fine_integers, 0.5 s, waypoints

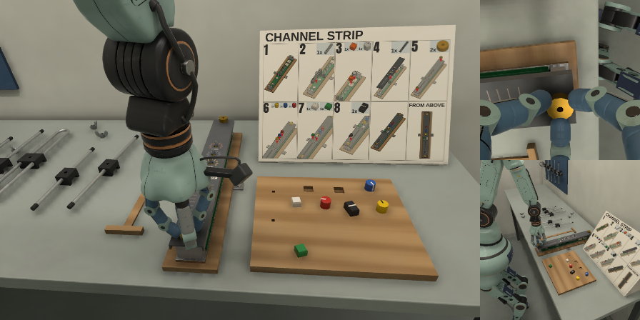R 258 -12 59, 0 0 -100, -94 33 0, 17, tips 0 -17 146, 15 8 147, -13 8 146. Base. Camera -8 -226 404, 76 34 -56, 38 -92 -5
25848,-1196,5906,18138,-25612,-37,1723,0,-1683,14642,1530,782,14675,-1349,828,14602,0,0,0

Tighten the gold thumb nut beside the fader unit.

25877,-1102,5904,7749,-30428,-42,226,0,-681,14241,137,168,13975,-241,141,14000,-2,1,0
